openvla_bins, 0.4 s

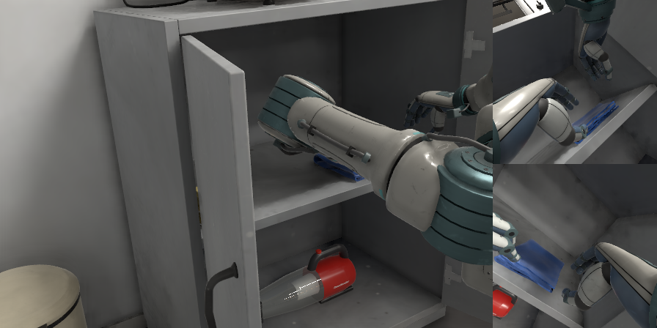R 401 -80 1208, -18 69 70, -47 -69 56, 41, tips 15 20 122, 21 76 123, 4 75 123, -13 76 120, -28 78 107. L 320 -6 1140, -4 25 97, 11 96 -25, 41, tips 15 -20 122, 21 -76 123, 4 -75 123, -13 -76 119, -28 -78 107. Camera 492, -7 -93 -36

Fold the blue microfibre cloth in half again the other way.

129 118 125 135 126 133 254 128 106 128 128 148 125 128 149 128 128 147 128 128 144 123 133 122 111 122 122 125 255 128 150 128 128 107 125 128 106 128 128 109 129 128 112 123
